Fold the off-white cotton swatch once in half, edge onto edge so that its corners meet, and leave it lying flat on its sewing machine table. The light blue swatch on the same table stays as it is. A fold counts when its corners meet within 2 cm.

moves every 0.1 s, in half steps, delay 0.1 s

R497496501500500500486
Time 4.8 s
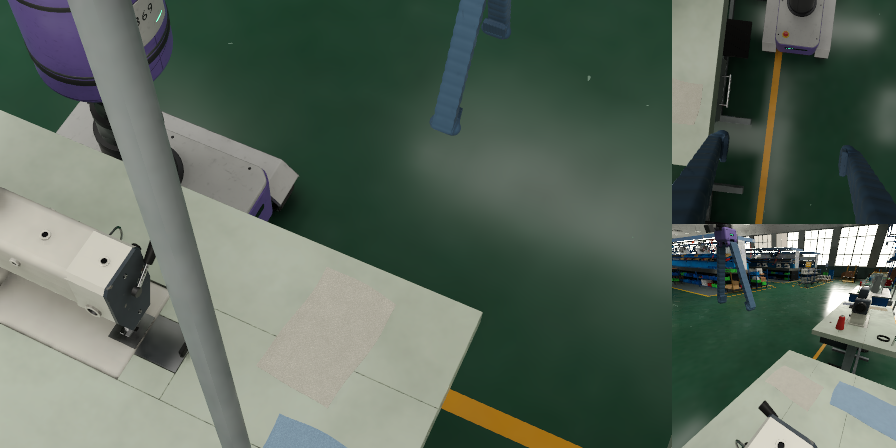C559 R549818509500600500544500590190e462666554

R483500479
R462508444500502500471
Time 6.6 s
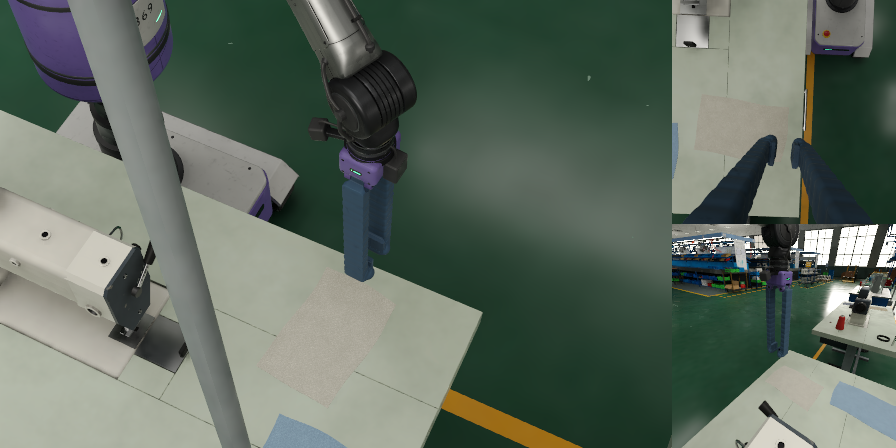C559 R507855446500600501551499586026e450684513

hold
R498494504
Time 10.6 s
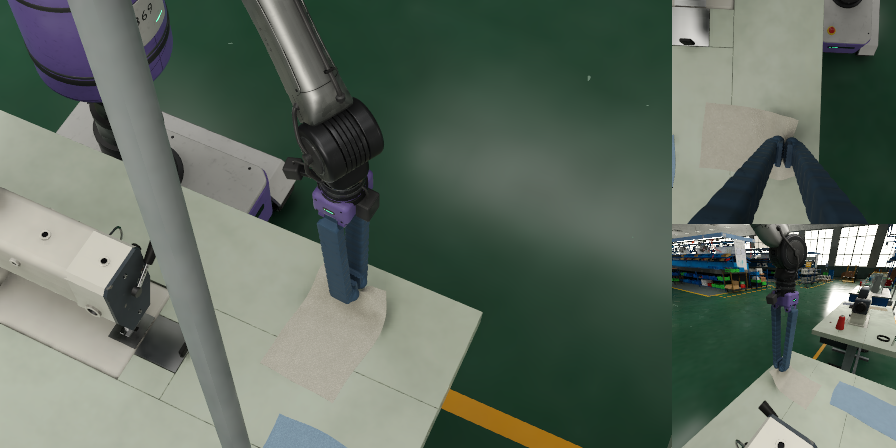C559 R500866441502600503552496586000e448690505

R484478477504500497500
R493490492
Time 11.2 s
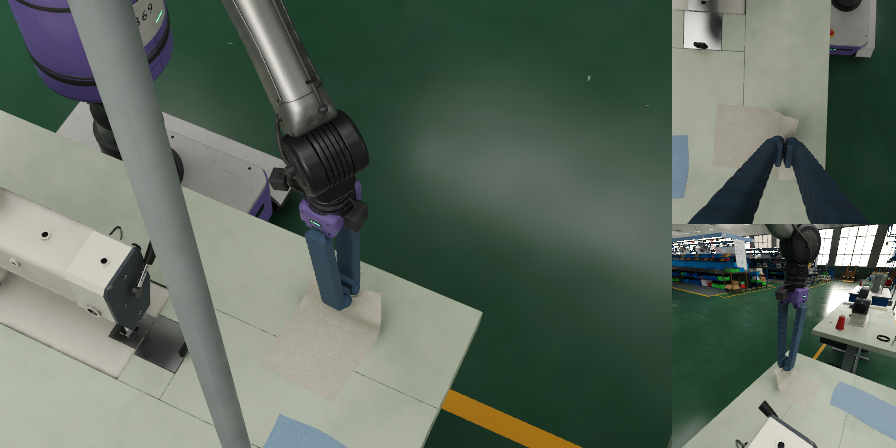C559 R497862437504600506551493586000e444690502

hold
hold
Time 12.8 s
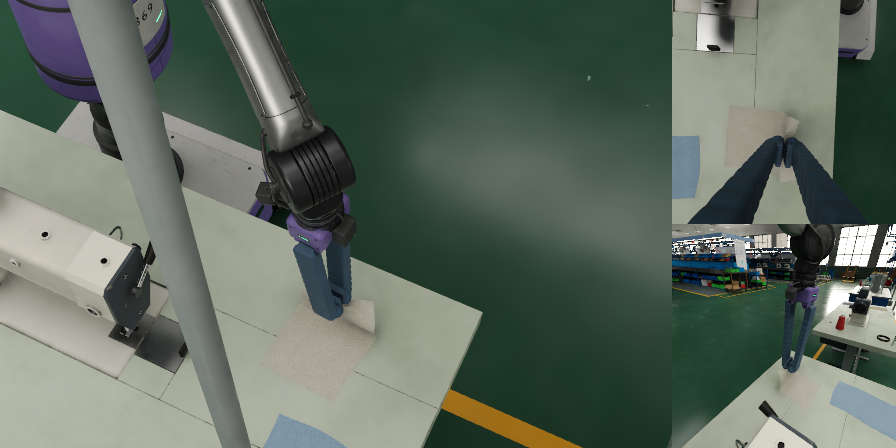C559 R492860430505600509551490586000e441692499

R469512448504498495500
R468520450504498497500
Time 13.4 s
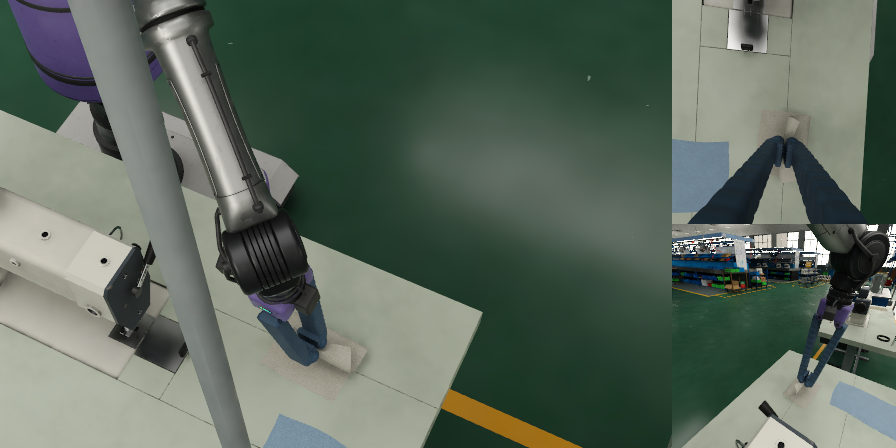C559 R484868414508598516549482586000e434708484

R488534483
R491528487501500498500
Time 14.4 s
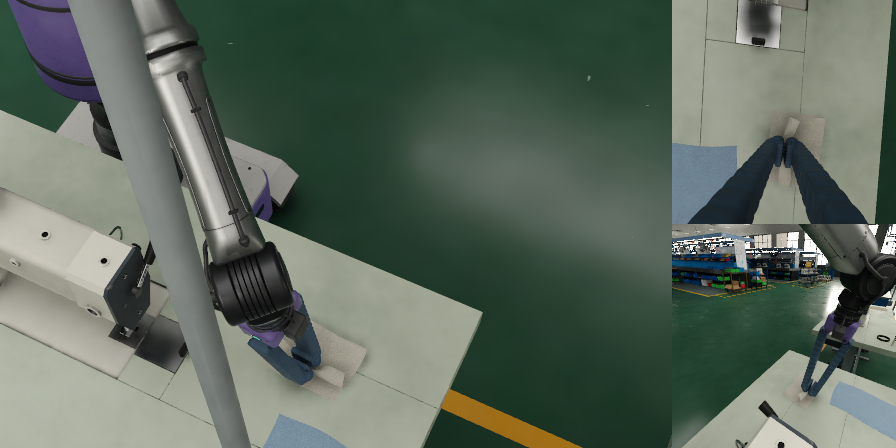C559 R481875411510598517548480586000e432717478

R498494499500500500515
R496490498500500500530
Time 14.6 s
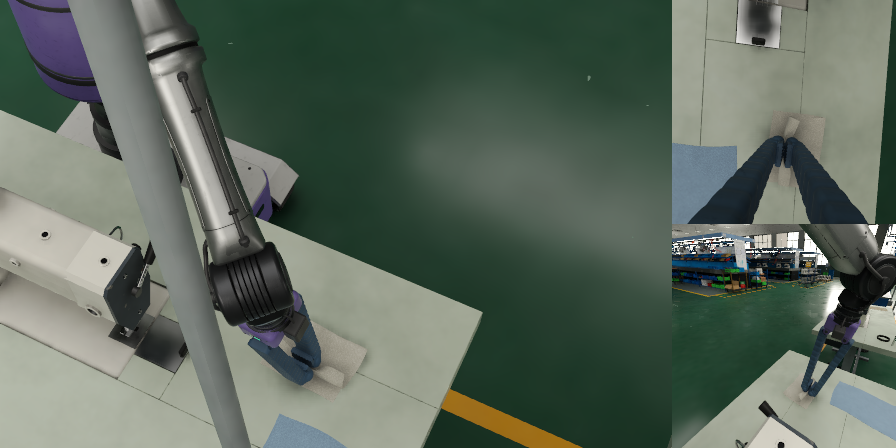C559 R481875411510598517548480586000e432717478

R497488496
R495484496500500500530
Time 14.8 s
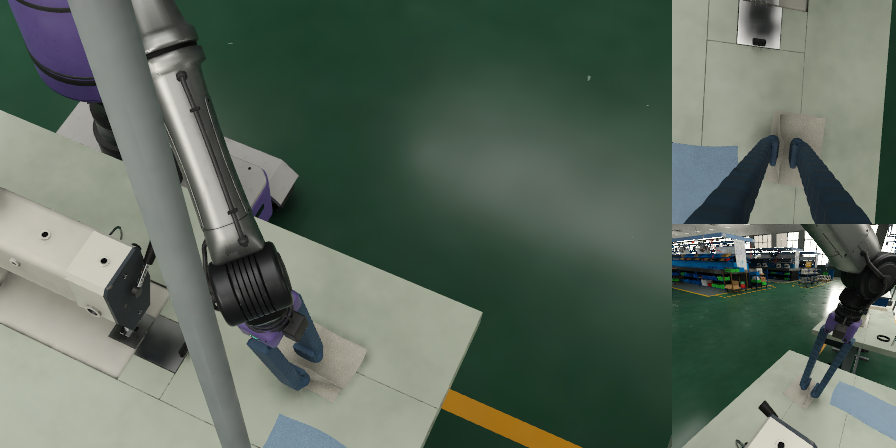C559 R481874410510598517548480586029e432716478

R494466493499500502500
R494442493496500503540
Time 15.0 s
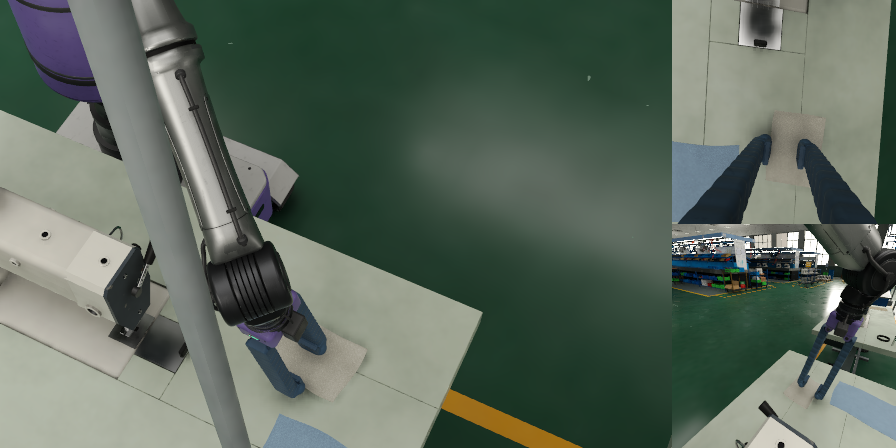C559 R481873410510598517548481586048e431716478

R499420502491500505540
R503408512485500508540
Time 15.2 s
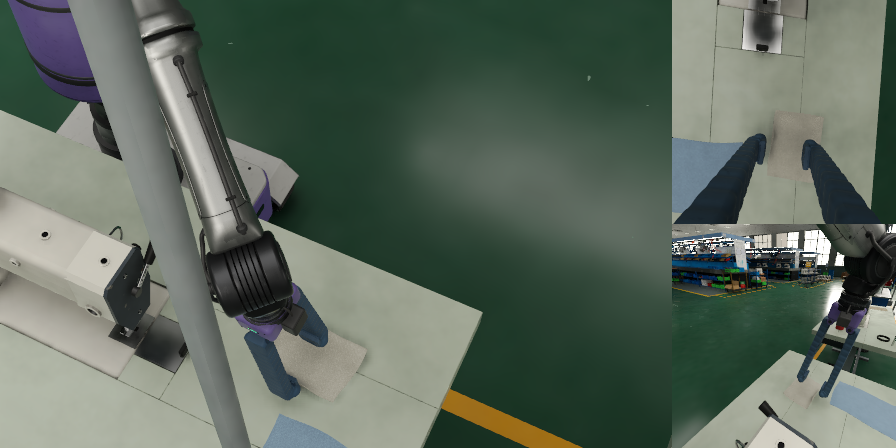C559 R480866409509599515548483586078e431713480

R509402522481500513540
R513408528480500515540
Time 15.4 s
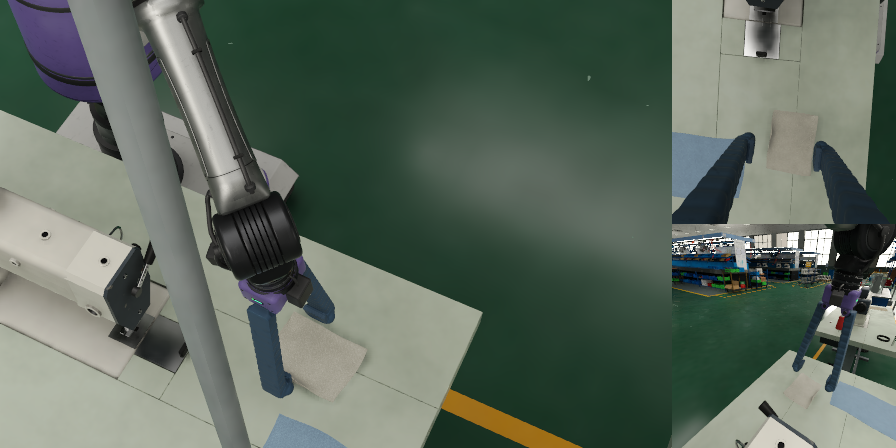C559 R481856411506600508549490587111e432703486

R508442519487500509540
R501480507496500505540
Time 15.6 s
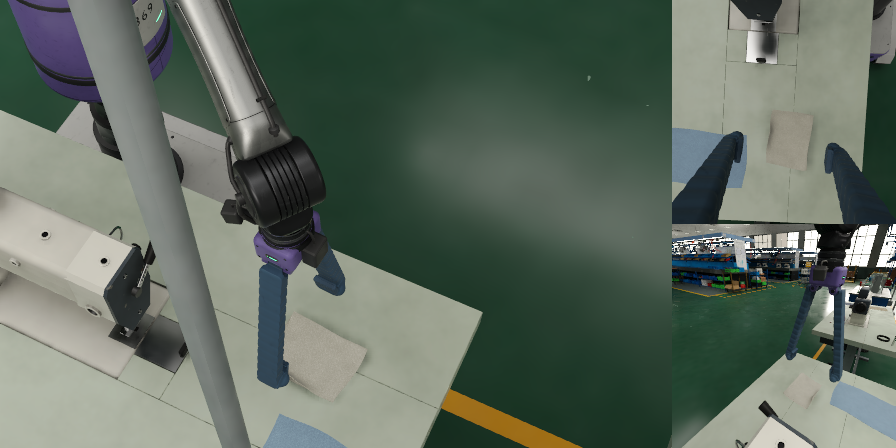C559 R483846414501600500549499587150e434692495

R496500498502500501530
hold
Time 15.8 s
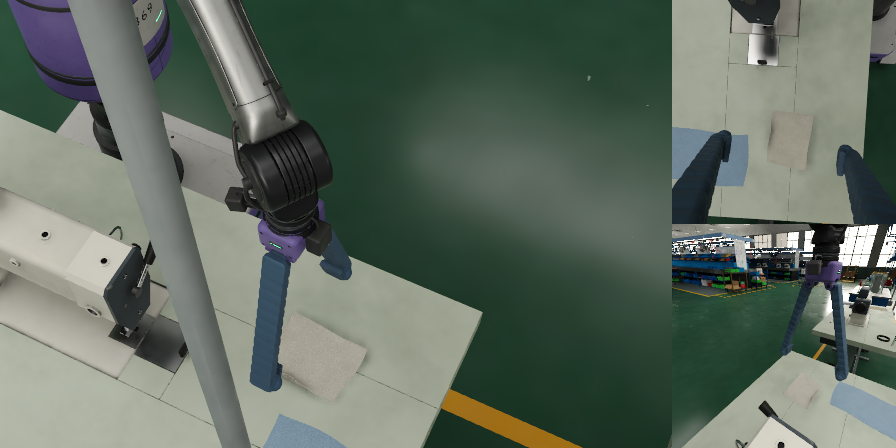C559 R483846413500600499549501587189e435689498

hold
hold
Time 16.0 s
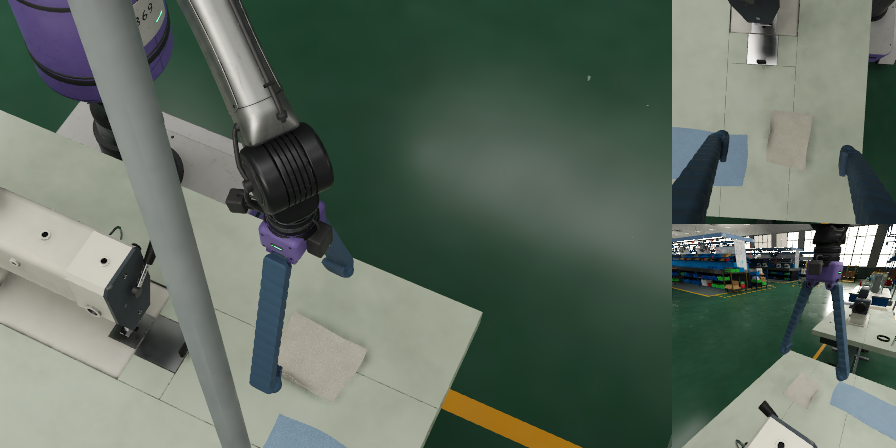C559 R483846414500600500549500587190e435689497

hold
hold
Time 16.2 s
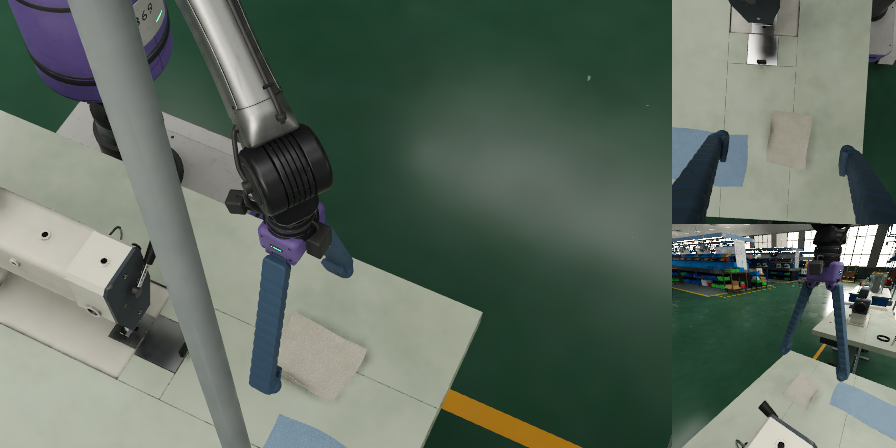C559 R483846414500600500549500587190e435689497

hold
hold
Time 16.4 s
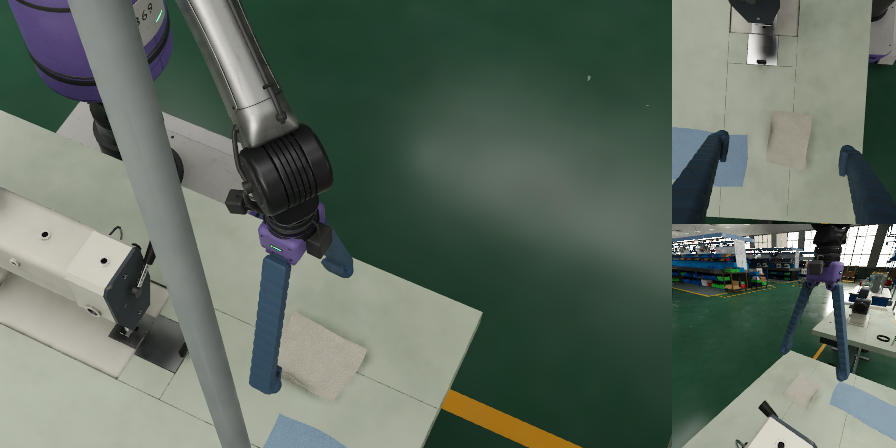C559 R483846414500600500549500587190e435690497

hold
hold
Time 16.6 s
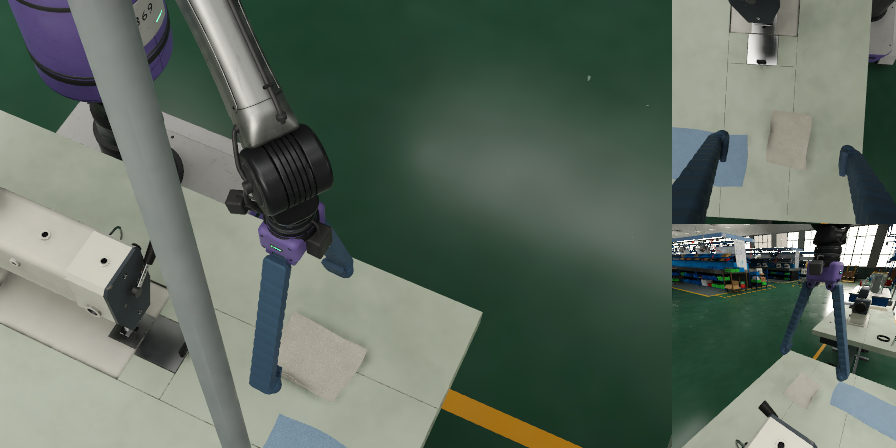C559 R483846414500600500549500587190e435690497

hold
hold
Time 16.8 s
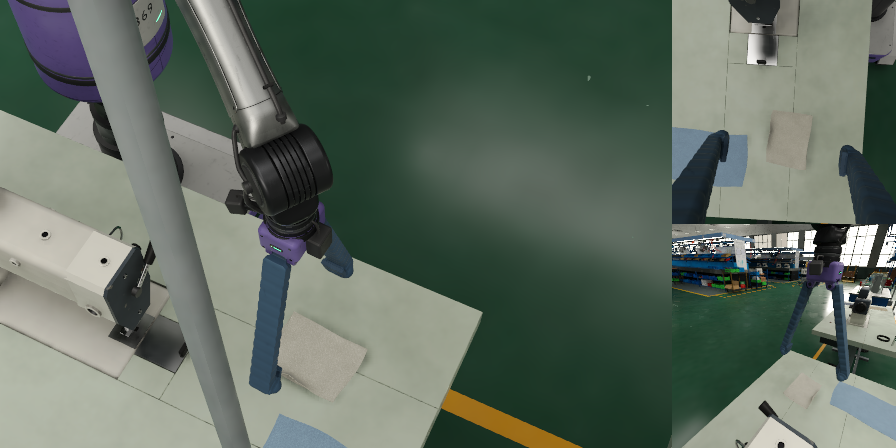C559 R483846414500600500549500587190e435690497

hold
hold
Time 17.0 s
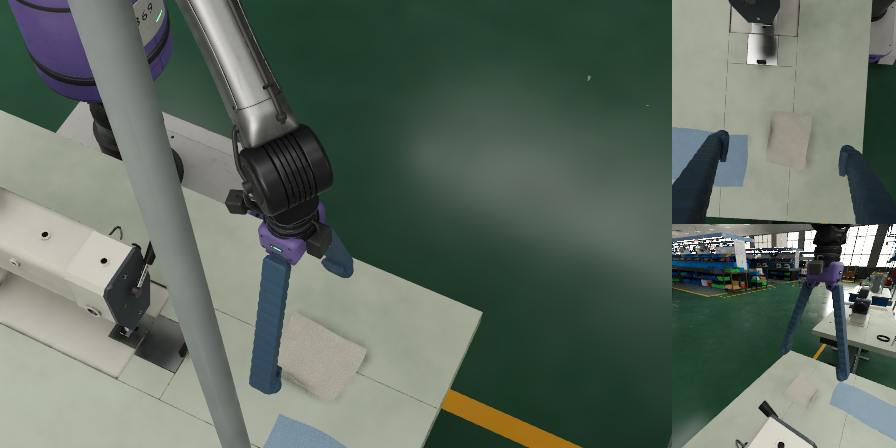C559 R483846414500600500549500587190e435690497

done
